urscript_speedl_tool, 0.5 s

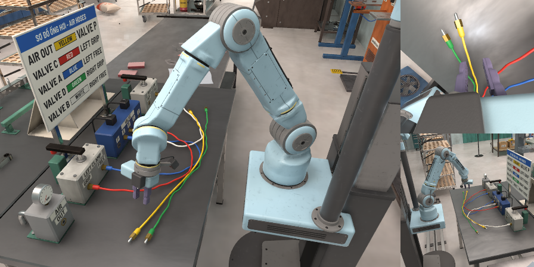R -153 605 547, -14 97 -21, -84 0 54, 26. Base. Camera 692, 0 58 82, 100 0 0

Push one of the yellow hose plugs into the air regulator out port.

speedl(in_tool([0.036, -0.037, 0.017, 0.02, 0.01, -0.06]), a=5)
rq_move(161)
set_base([0.000, 0.000, 0.000])
